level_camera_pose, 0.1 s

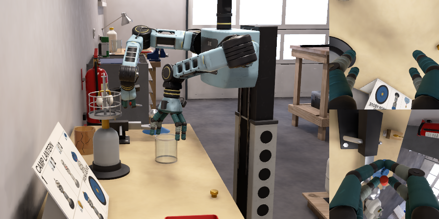R -170 428 2024, -7 73 68, -26 -67 70, 0, tips 18 -6 131, 19 7 130, -19 14 131, -19 -15 131. L 10 447 1583, -10 99 -14, 79 0 -61, 99, tips 19 58 131, 19 -57 131, -19 -57 132, -19 57 131. Base. Camera 614, 0 22 98, 100 0 0
R458607756493573568474433570000t500500500i500500500m500500500r500500500 L503612646490599486579500439099t500500500i500500500m500500500r500500500 B500500500

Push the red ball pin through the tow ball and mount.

R463609748494576565453440565000t500502499i500497498m500493498r500506498 L503612646490599487579500439099t500499500i500501500
